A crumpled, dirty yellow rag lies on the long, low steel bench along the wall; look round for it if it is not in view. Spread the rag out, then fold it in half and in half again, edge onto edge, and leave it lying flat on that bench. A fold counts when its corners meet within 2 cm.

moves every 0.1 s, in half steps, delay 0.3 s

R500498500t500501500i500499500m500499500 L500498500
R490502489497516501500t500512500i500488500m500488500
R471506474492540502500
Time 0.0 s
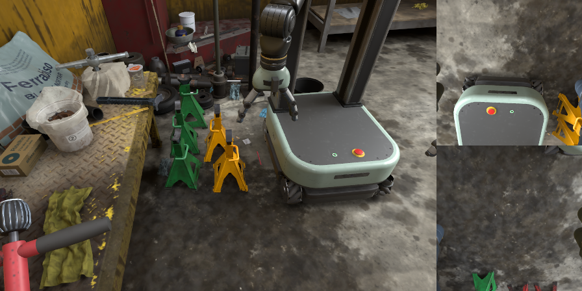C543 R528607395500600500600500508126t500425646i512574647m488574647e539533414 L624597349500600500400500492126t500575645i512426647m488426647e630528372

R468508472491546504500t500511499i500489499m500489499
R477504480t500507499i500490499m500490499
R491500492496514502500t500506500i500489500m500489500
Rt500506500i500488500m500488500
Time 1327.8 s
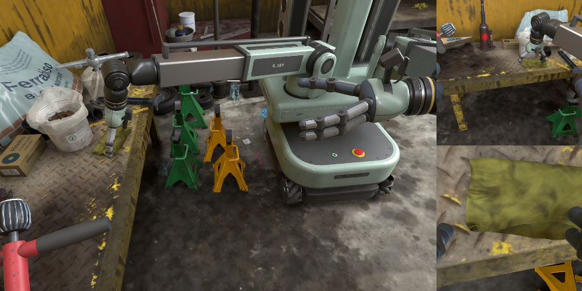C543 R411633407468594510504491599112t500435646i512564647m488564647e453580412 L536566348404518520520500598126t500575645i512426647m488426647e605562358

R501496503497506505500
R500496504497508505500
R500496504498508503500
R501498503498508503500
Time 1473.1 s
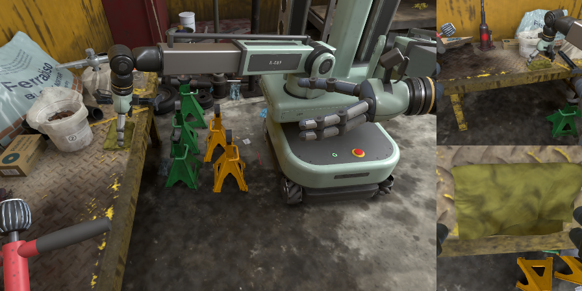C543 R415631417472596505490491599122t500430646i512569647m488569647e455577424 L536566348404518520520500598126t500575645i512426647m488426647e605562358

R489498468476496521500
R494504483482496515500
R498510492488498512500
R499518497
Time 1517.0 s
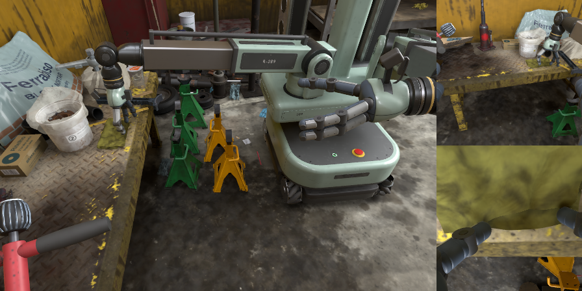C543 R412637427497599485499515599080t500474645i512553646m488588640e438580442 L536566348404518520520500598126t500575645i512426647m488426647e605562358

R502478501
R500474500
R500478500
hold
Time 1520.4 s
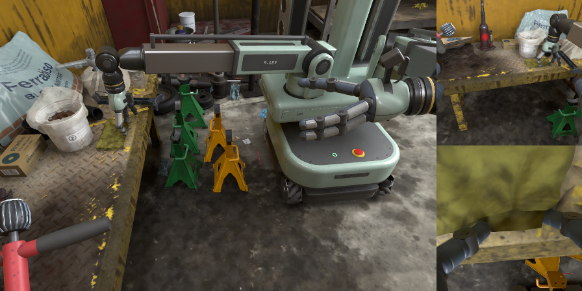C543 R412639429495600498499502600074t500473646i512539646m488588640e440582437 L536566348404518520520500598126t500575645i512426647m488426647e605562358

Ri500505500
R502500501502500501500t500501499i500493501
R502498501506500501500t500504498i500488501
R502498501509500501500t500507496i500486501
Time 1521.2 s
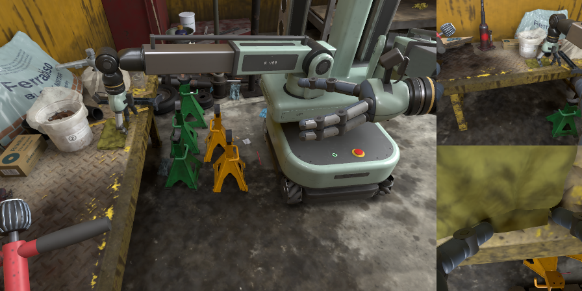C543 R413639429495600501499499600073t500477643i512547646m488588640e440582436 L536566348404518520520500598126t500575645i512426647m488426647e605562358

R502476501496500500500t500494503i500510500
R502468501489500498500
R501466503488500497500i500505500
R501472503489500498500
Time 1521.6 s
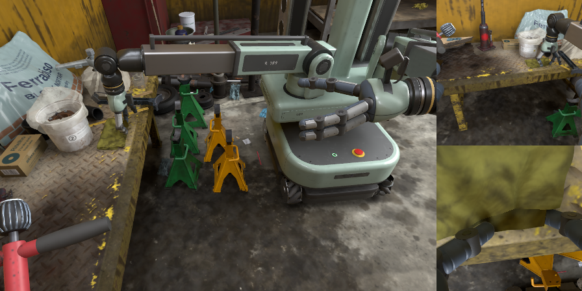C543 R412638429494600504499496600070t500476644i512539646m488588640e440581433 L536566348404518520520500598126t500575645i512426647m488426647e605562358

hold
hold
hold
hold
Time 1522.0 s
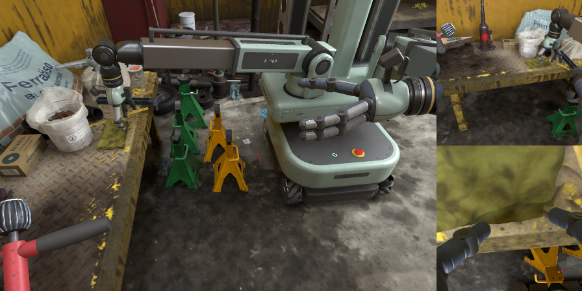C543 R412634429495600498499502600077t500473646i512545646m488588640e439577437 L536566348404518520520500598126t500575645i512426647m488426647e605562358

R497494489491500499500
R492492479483500497500
R488490472479500497500
R487492474479500497500
R491500481483500497500
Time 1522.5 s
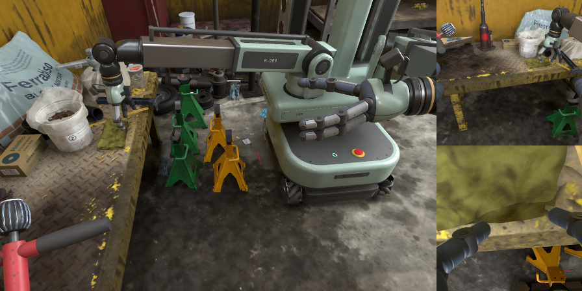C543 R412633428496600495499505600077t500473646i512546646m488588640e439577438 L536566348404518520520500598126t500575645i512426647m488426647e605562358

R495508488
R500514496
R502514497
R504510498
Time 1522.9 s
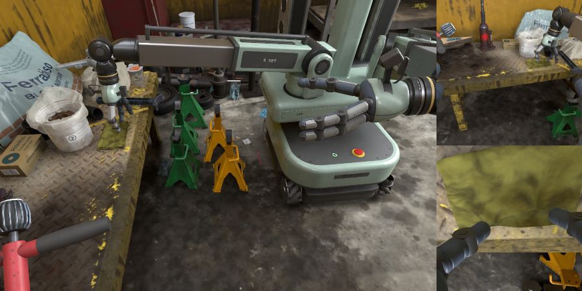C543 R410633424498599484499516599077t500473646i512546646m488588640e436576440 L536566348404518520520500598126t500575645i512426647m488426647e605562358

R504508498
R504504498
R504500498
R505498496
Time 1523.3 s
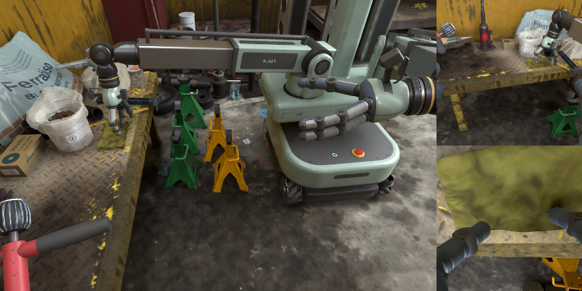C543 R410635423498598483499517598077t500473646i512546646m488588640e436579440 L536566348404518520520500598126t500575645i512426647m488426647e605562358

R505496496
R505496496
R505496496
hold
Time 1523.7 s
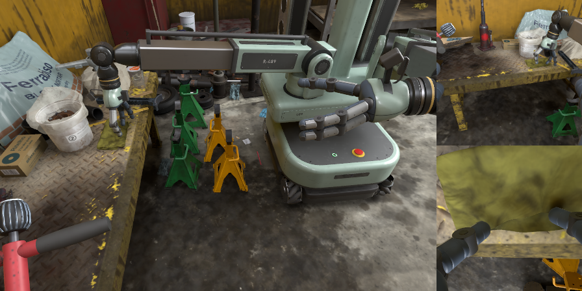C543 R411636423498598483499517598077t500473646i512546646m488588640e436580439 L536566348404518520520500598126t500575645i512426647m488426647e605562358

R504494498
R501490498
R500488500
R500486500
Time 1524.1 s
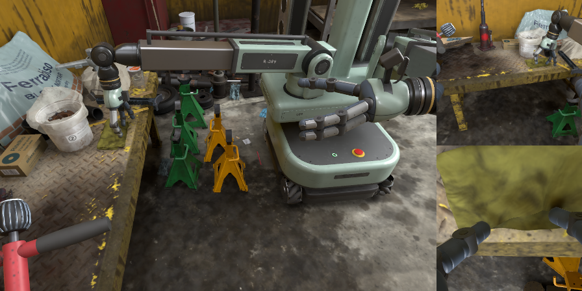C543 R411636422498598483499517598077t500473646i512546646m488588640e437579439 L536566348404518520520500598126t500575645i512426647m488426647e605562358

R502484501
R502478501
R502474501
hold
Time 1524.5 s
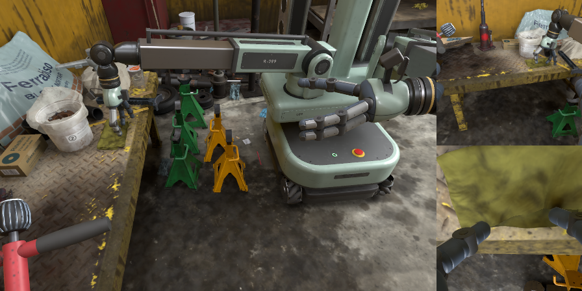C543 R411634422498598483499517598077t500473646i512546646m488588640e437578439 L536566348404518520520500598126t500575645i512426647m488426647e605562358

hold
R501494498
hold
hold
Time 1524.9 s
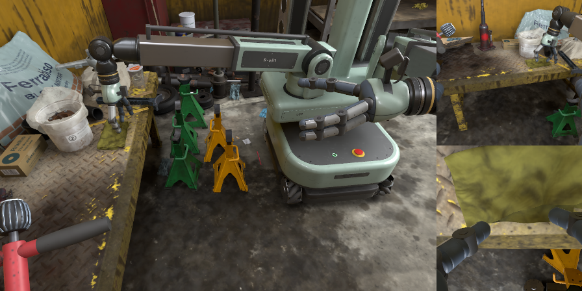C543 R411631422498598483499517598077t500473646i512546646m488588640e437576439 L536566348404518520520500598126t500575645i512426647m488426647e605562358

hold
R498492503503502511500t500472500i500509500m500468507
R494488506505504524500t500460500i500519500m500479506
R493486508509506533500t500463499i500522500m500487504
R492486509509506536500t500479498
R491484507509506536500t500490499
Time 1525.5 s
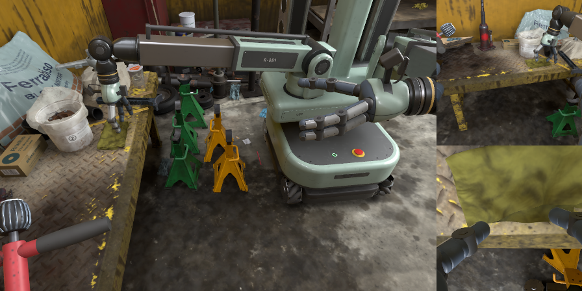C543 R411631422497598483499517599079t500468646i512547647m488582643e437575439 L536566348404518520520500598126t500575645i512426647m488426647e605562358

R491484507508506537500
R491484507508506537500t500498500
R490486508508506535500t500501500
R494488506505504524500t500501500
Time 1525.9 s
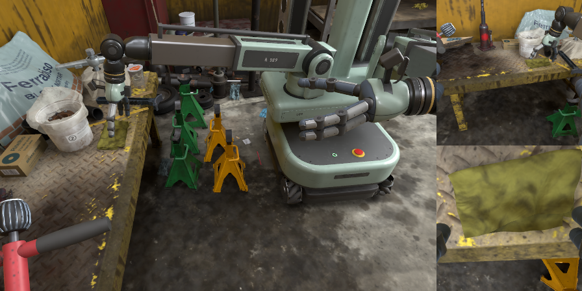C543 R409629424478597488500512599121t500431645i512568647m488569647e447575438 L536566348404518520520500598126t500575645i512426647m488426647e605562358

hold
R500494500501502505500
hold
hold
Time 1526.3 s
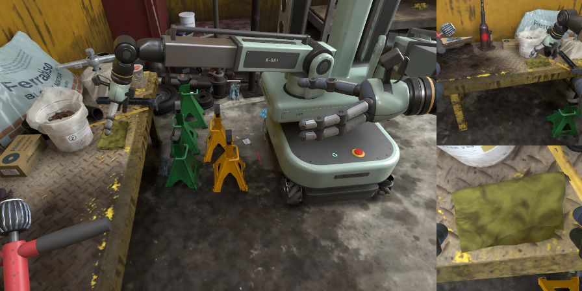C543 R407627425460591493501508600122t500430646i512569647m488569647e455576437 L536566348404518520520500598126t500575645i512426647m488426647e605562358

hold
R501498498
R503498495
hold
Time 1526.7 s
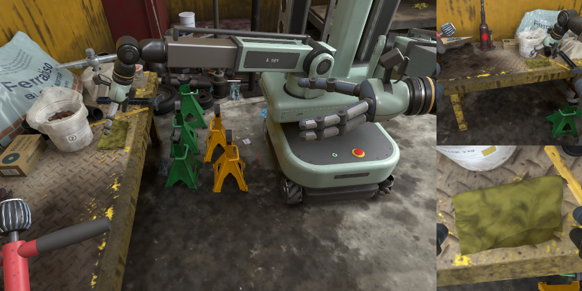C543 R407627425457590494502508600122t500430645i512569647m488569647e457577436 L536566348404518520520500598126t500575645i512426647m488426647e605562358

R502498497
hold
hold
R504502500501498491500
R508506502500498479500
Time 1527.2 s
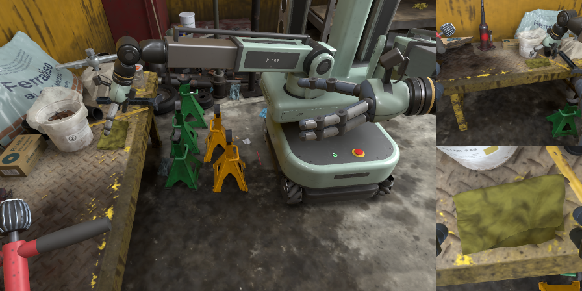C543 R407627424457590494502507600122t500430645i512569647m488569647e457577436 L536566348404518520520500598126t500575645i512426647m488426647e605562358

R510510503502496469500
R511510504501496466500
R511512504504496465500
R512512503503496467500
R512512503503496467500
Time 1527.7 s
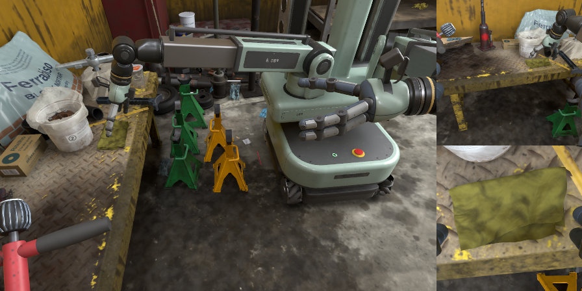C543 R408628425466594494501507600122t500430645i512569647m488569647e453576436 L536566348404518520520500598126t500575645i512426647m488426647e605562358

R512512503503496467500
R508508502501496475500
hold
R502498501
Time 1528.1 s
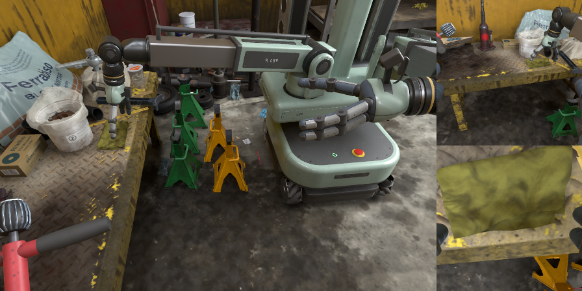C543 R410631425485599495500505600122t500430645i512569647m488569647e444575435 L536566348404518520520500598126t500575645i512426647m488426647e605562358

hold
hold
Rt500504500i500494500m500504500
Rt500512503i500493501m500511497
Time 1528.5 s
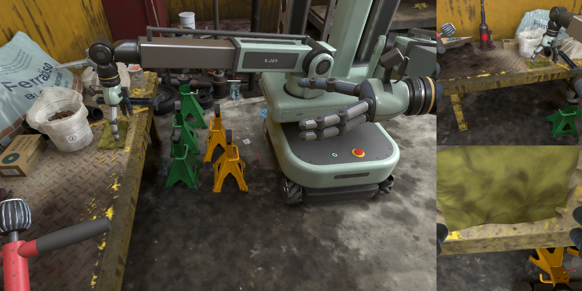C543 R412632426496600495499505600122t500430645i512569647m488569647e438576435 L536566348404518520520500598126t500575645i512426647m488426647e605562358

Rt500525506i500493501m500511496
Rt500524504i500493500m500512495
Rt500518502i500494500m500510496
Rt500510500i500494500m500507497
Rt500508499i500496499
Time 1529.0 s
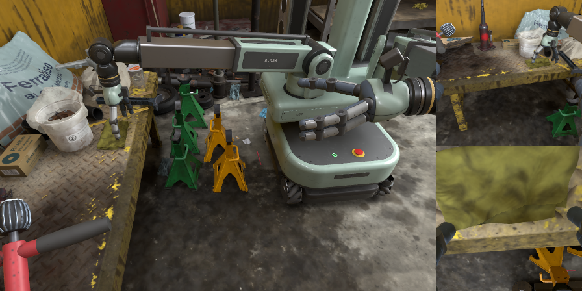C543 R412632426496600495499505600112t500441648i512563647m488577645e438576435 L536566348404518520520500598126t500575645i512426647m488426647e605562358

Rt500507498
Rt500506498
Rt500506498
Rt500506498
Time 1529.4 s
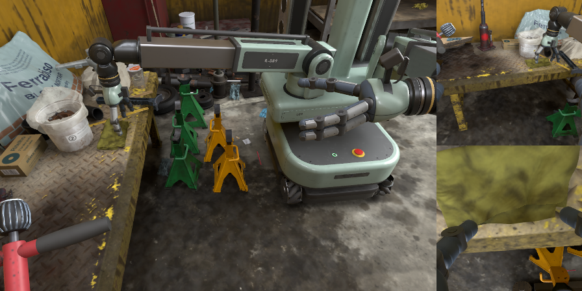C543 R412632426496600495499505600094t500460650i512556647m488587641e438576435 L536566348404518520520500598126t500575645i512426647m488426647e605562358

Rt500506497
Rt500506497
hold
R502498501494500499500t500503499
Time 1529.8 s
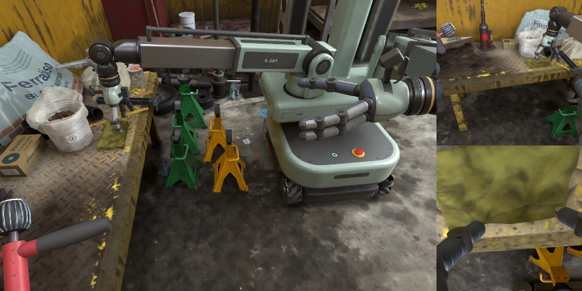C543 R412632426496600495499505600086t500468648i512554646m488587640e438576435 L536566348404518520520500598126t500575645i512426647m488426647e605562358

R500500504482500499500t500501500
R499506506479500497500
R500510504
R502512501t500499500
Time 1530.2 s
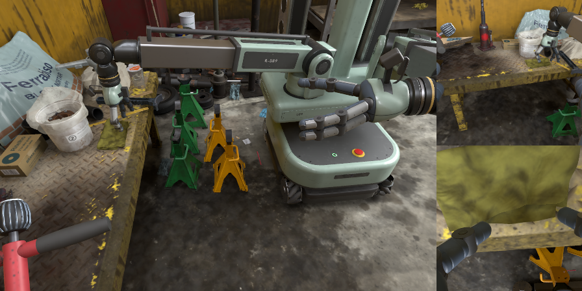C543 R412632426496600494499505600080t500474645i512554646m488587640e438576435 L536566348404518520520500598126t500575645i512426647m488426647e605562358

R502510501
R502510501
R502508501
R503508499
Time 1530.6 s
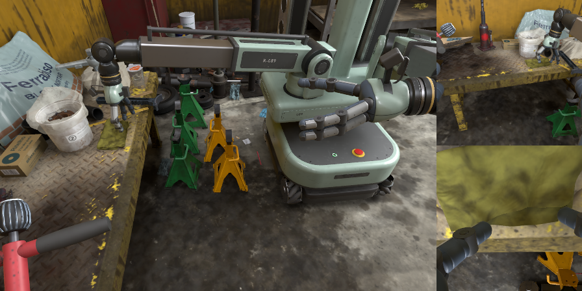C543 R411634426497599485499515599080t500474645i512554646m488587640e437578441 L536566348404518520520500598126t500575645i512426647m488426647e605562358

R503506499
R503506499
R503504499
R503502499
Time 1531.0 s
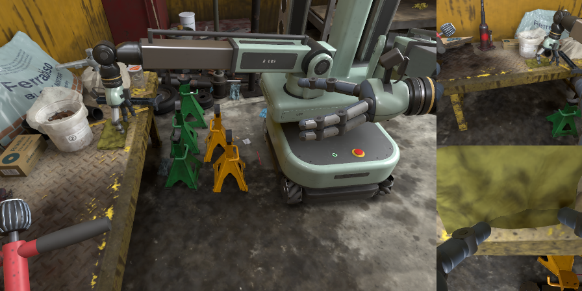C543 R412636426497599485499515599080t500473645i512554646m488587640e437580441 L536566348404518520520500598126t500575645i512426647m488426647e605562358

hold
hold
R500496500
R500494500
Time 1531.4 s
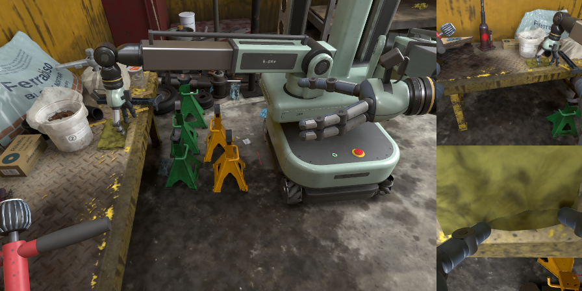C543 R412637426497599485499515599080t500473645i512554646m488587640e438580441 L536566348404518520520500598126t500575645i512426647m488426647e605562358

R502490501
R502486501
R502482501
R500476500
R501468498
R501470498
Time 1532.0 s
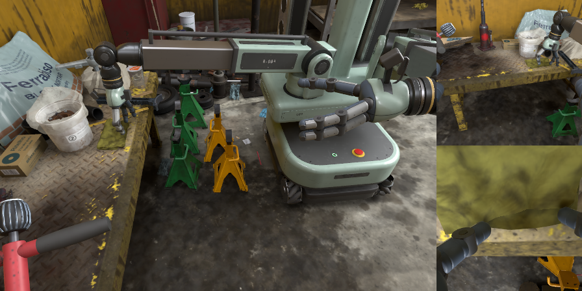C543 R412636426497599485499515599080t500473645i512554646m488587640e438580441 L536566348404518520520500598126t500575645i512426647m488426647e605562358

hold
hold
R502494501
hold
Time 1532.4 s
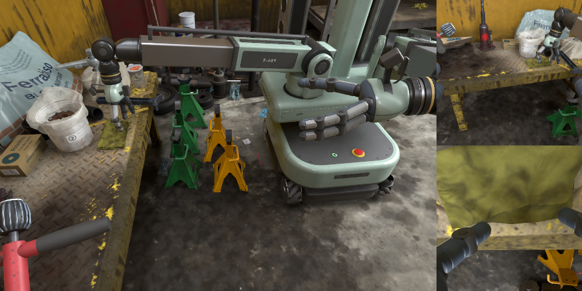C543 R412632426497599485499515599080t500473645i512554646m488587640e438576441 L536566348404518520520500598126t500575645i512426647m488426647e605562358

hold
R497492498500502512500t500479501i500496501m500479507
R493488496503504523500t500463500i500508500m500476506
R491484495504506533500t500464500i500514500m500485504
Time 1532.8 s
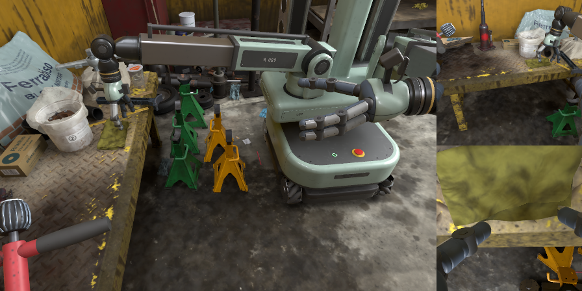C543 R412631426497599485499515599080t500473645i512554646m488587640e438576441 L536566348404518520520500598126t500575645i512426647m488426647e605562358

R490484497507506536500i500515500m500497501
R490484497507506536500t500490500
R489484496507506536500t500493500
R490484494507506536500
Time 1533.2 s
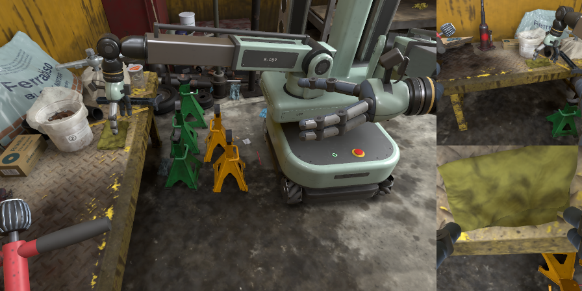C543 R410630426485598487499513599109t500439646i512563647m488567646e442575440 L536566348404518520520500598126t500575645i512426647m488426647e605562358

R489484496506506534500
R493488496505504524500
hold
hold
